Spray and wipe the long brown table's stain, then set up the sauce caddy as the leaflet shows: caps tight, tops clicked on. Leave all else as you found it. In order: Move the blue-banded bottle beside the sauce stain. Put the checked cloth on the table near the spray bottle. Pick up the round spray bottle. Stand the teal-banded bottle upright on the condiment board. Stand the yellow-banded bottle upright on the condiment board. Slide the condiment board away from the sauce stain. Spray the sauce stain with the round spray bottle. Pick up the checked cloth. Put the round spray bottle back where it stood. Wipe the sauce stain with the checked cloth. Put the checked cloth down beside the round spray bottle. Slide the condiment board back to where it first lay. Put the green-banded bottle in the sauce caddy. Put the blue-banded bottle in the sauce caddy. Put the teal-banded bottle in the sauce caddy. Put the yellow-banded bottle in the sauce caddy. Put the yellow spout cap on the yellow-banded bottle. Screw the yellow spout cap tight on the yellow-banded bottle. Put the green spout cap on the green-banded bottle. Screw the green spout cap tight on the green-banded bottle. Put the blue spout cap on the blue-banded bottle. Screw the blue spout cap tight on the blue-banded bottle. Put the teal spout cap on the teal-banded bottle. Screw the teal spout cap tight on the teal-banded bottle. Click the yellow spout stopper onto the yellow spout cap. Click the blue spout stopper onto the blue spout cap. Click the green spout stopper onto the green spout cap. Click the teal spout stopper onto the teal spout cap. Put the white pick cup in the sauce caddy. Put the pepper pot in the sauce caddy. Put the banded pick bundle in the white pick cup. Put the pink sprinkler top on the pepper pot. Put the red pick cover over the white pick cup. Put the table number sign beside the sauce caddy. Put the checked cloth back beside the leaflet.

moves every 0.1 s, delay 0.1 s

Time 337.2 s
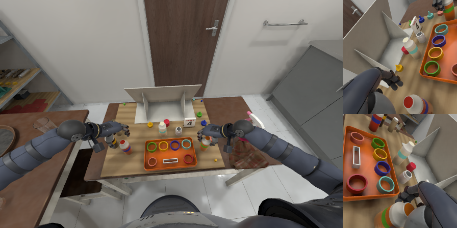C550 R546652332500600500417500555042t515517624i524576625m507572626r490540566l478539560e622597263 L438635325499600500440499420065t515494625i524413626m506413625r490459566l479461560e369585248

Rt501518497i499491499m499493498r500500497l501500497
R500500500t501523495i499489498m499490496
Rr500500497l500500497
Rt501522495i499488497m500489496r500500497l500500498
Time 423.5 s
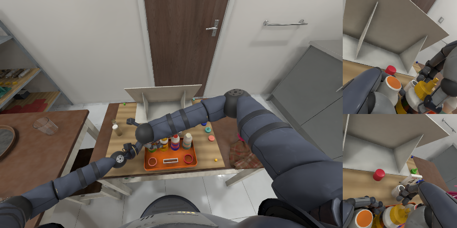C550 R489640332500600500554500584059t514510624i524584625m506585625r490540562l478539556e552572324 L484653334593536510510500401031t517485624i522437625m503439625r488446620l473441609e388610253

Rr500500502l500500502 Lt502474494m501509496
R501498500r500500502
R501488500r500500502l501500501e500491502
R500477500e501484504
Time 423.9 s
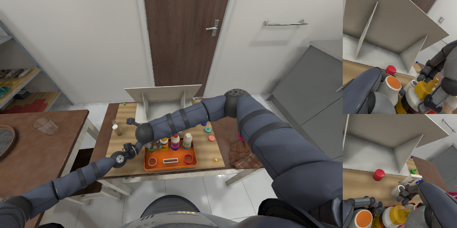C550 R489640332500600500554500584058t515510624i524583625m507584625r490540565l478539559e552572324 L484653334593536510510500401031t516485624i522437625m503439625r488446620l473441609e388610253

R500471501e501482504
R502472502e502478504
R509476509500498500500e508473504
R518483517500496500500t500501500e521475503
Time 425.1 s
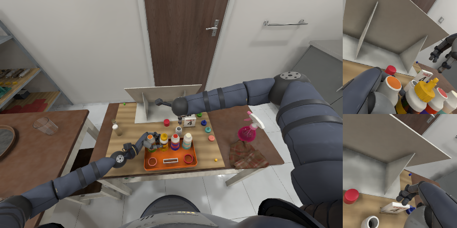C550 R516634359501600499533501594057t515511624i524583625m507583625r490540566l479539559e580557323 L484653334593536510510500401031t516484624i521437625m503439625r488446620l473441609e388610254

R534515534500491501500t500501500i500499500m500499500e524502490
R535514535500491500500e522502490
R536514534501491500500e518503491
R535515534501492500500t500501500
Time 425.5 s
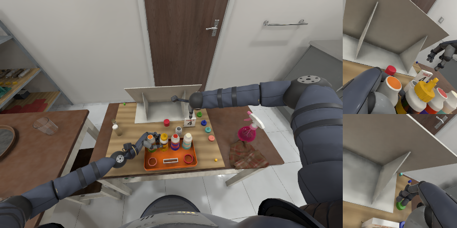C550 R531640374501600499520501598056t515512624i524583625m507582625r490540566l479539559e591557319 L484652334593536510510500401031t516484624i520437625m503439625r488446620l473441609e388610254

R534515534500492501500t499500500
R533516532500492501500t499500500
R528520527501493500500t500499500
R520523519501495500500
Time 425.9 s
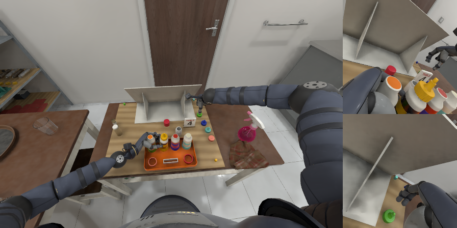C550 R545647388500600499508501600055t515512624i524582625m507582625r490540566l479539559e596559316 L484652334593536510510500401031t516484624i520437625m503439625r488446620l473441609e388610254

R509516510e495506502
R502506503 Lt500475495i500515495l499500500
hold
R500500499500500500500
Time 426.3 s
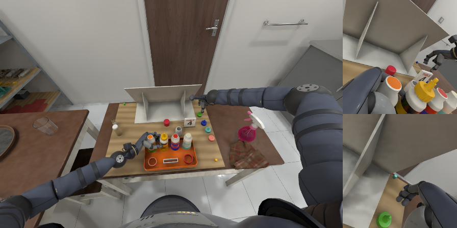C550 R548652392500600500505500600056t515511624i524582625m507582625r490540566l479539559e595562316 L484652333593536510510500401031t516484624i521437625m503439625r488446620l473441609e388609254

R501500500
hold
hold
R500511501
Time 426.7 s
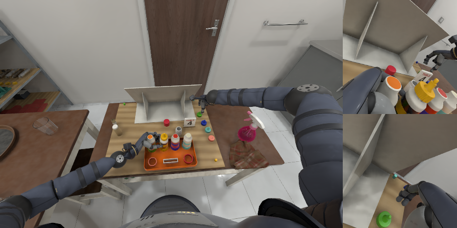C550 R549652392500600500505500600056t515511624i524582625m507582625r490540566l479539559e595562316 L484652334593536510510500401031t516485624i521437625m503439625r488446620l472441609e388609254

R501522502
R501526501
R500524501
R500523500
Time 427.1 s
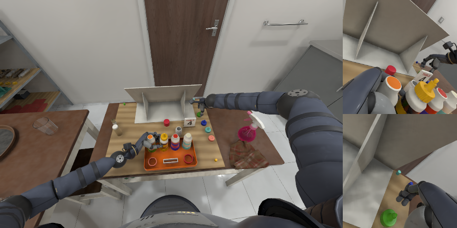C550 R549660392500600499505501600056t515511624i524582625m507582625r490540566l479539559e592567317 L484652333593536510510500401031t516485624i521437625m503439625r488446620l472441609e388609254

R500521500
R500514500
hold
hold
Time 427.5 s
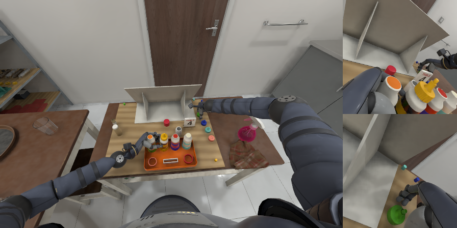C550 R549668392500600500505500600056t515511624i524582625m507582625r490540566l479539559e589573317 L484652333593536510510500401031t516485624i521437625m503439625r488446620l472441609e388609254

Rt500504500i500496500m500496500
Rt500505500i500495500m500495500
Rt500505500i500495500m500495500
Rt500504500i500495500m500495500
Rt500504500i500495500m500495500
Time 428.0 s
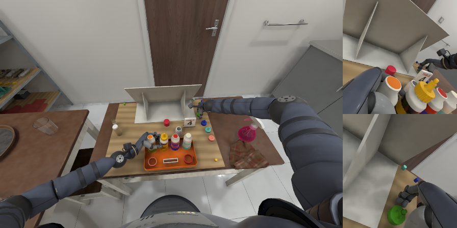C550 R549668392500600500505500600047t515516624i524578625m506578625r490540566l479539559e589573317 L484652334593536510510500401031t516485624i521437625m503439625r488446620l472441609e388609254

Rt500504500i500495500m500495500
Rt500504500i500495500m500495500
Rt500504500i500495500m500495500
Rt500504500i500495500m500495500
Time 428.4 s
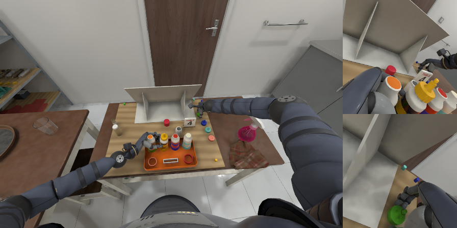C550 R549668392500600500505500600036t515520625i524572625m506571625r490540566l479539559e589573317 L484652334593536510510500401031t516485624i521437625m503439625r488446620l472441609e388609254

Rt500505500i500495500m500495500
Rt500501500i500499500m500499500
Rt500509498i499496499m500497499r500500499l500500499
Rt501518496i499493498m499493497r500500497l500500497
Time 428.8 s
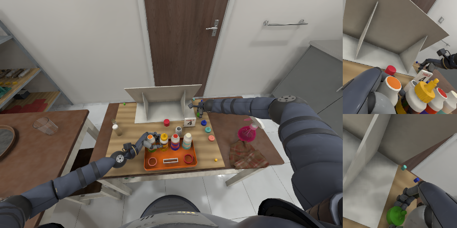C550 R549668392500600500505500600032t515521625i524568626m507568626r490540566l479539559e589573317 L484652334593536510510500401031t516485624i521437625m503439625r488446620l472441609e388609254

Rt502523494i499490497m499490496
Rr500500497l501500497
Rt502522494i499488497m500489496r500500497l501501498
Rl501501498
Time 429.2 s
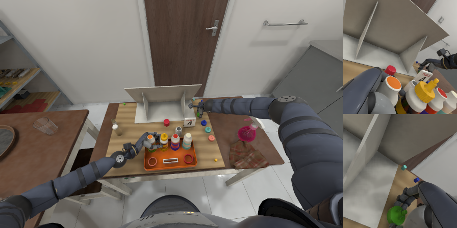C550 R549668392500600500505500600028t515524624i524567625m506567625r490540562l479539556e589573317 L484652334593536510510500401031t516485624i521437625m503439625r488446620l472441609e388609254

Rr500500497l500500498 L500500500
Lm501508497l501501500
Ri498489497r500501497l500500498
hold
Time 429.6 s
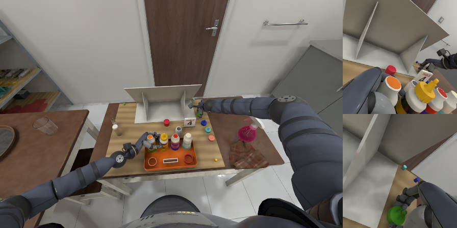C550 R549668392500600500505500600028t515524624i525567625m506567625r490540559l479540554e589573317 L484652333593536509510500401031t515484624i521437625m504439625r488446620l473441609e387609254

L500500500
Rr500501498l500501499
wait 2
R500497500r499502499l500501499 Lt500476495
R500482500t503528491i498486496m499487495 L501501500t500488499i500507498m500504499
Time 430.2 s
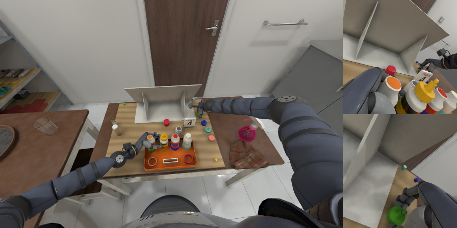C550 R549668392500600500505500600028t515524624i524567625m506567625r490542556l478541552e589573317 L484652333593536509510500401031t515484624i521437625m504439625r488446620l473441609e387609254

R500464500500499500500t503529491m499486495 L502501500t501500500i500499500m500499500l500499500
R497456497500497500500t503529490 Lt500501500i500498500m500498500r500498500l500498500
R492458493500492500500i497485495e515471497 L500501499t500502500i500497500m500496500r500496500l500497500
R482466485500483500500 L492501498500498500500t500503500i500497500m500496500r500495500l500496500
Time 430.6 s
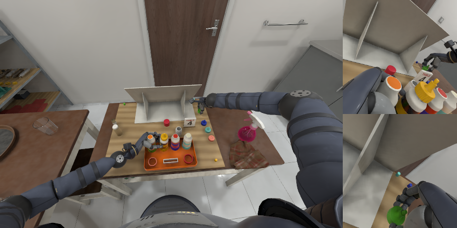C550 R548655392500600500503500600028t515524624i525567625m505567625r490543556l478542551e594565316 L484652333593536510510500401034t516486624i521435625m504438625r488445620l473440609e388609254

R472475478499475500500 L483501496500496500500t500506499i500488500m500486500r500491500l500488500
R467483473499470500500 L478500495500495500500t500513499i500481500m500479500r500477502l500478501
R465488472500468500500e501483500 L477500494500495500500t499514500i500478500m500482501r500471502l500474499
R465491472500468500500 L477500494500495499500t499507500i500485500m500485500r500477501l500480497
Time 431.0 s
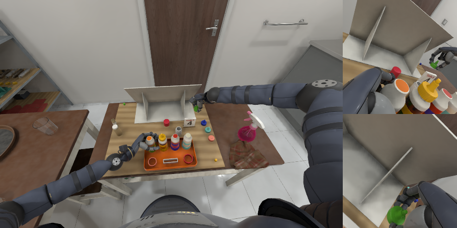C550 R537643383500600500470500595027t515524624i524567625m505567625r490543556l478542551e599556314 L478653332592536514515500401054t516493624i521423625m504424625r488433621l473426610e385608249

R464491472499468500500 L479499495500495499500t500493501i500505500m500505500r500506499l500500499
R464490473499468501500e493491505 L487500497t500493501i500505500m500505500r500504499l500505500
R465490473500468501500e494500503 Lt500494500r500504500l500504500
R465492471500468501500e493503503 Lt500496500i500505500m500505500r500505500l499498499
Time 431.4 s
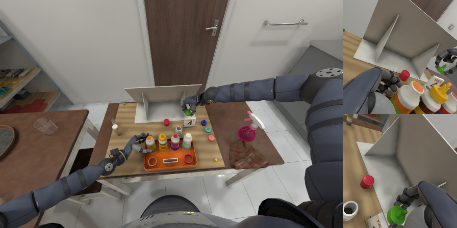C550 R522639372501600500430500571027t515524624i524567625m505567625r490543556l478542551e597550316 L470652330592535520521500402062t515495625i521417626m504418625r488421622l473416611e381605245

R465491472500468500500e491508505 Li500505500m500505500r500505500l499497498
R464490472499468500500e490514505 Lt500496500i500505500m500505500r500505500l499496498
R464490472499468500500e487517506 Lt500495500i500505500m500505500r500505500l499496498
R465491472500468500500e482515508 Li500505500m500505500r500505500l499496498
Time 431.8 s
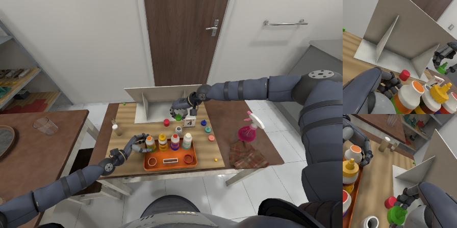C550 R507635359500600500405500532027t515524624i524567625m505567625r490543556l478542551e593553318 L470653330592535519521500402054t515491625i521421626m504423625r488424622l473418611e381605245

R465491472500468500500e478512509 Lt500495500i500506500m500505500r500505500l499492498
R465490472500468501500e473512510 Lt500495500i500506500m500505500r500505500
R465490473500468501500e467510511 Lt500495500i500506500m500500499r500505500
R465491472500468500500e462507511 Lt500499500i500501500m500501500r500501500
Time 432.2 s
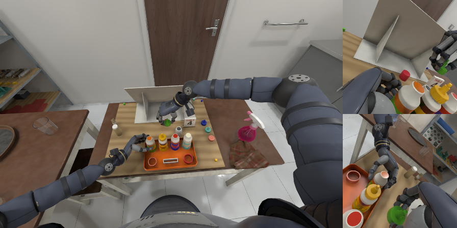C550 R492631347500600500401500485027t515525624i524567625m505567625r490543556l478542551e583558322 L470652330592535520521500402042t515485625i521428626m504428626r488430622l473412610e381605245

R465491472500468500500e458507510 Lt501488499i500505499m500504499r500502499
R465494472500469500500e455508508 Lt502477495i499511497m500507498r500504499l500501500
R468499474500471500500e456507505 Lt502470492i499516495m500509497
R478511482500480500500 Lt502472493r500505499l500501500
